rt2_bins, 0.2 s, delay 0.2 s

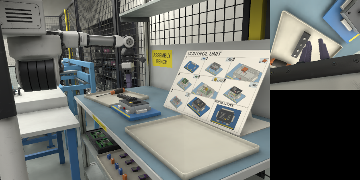R 755 225 948, 0 0 -100, -77 -63 1, 20. Base. Camera 48 -628 1145, 65 74 -20, 75 -66 -5

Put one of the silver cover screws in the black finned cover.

0 130 132 110 128 128 131 208 128 128 128
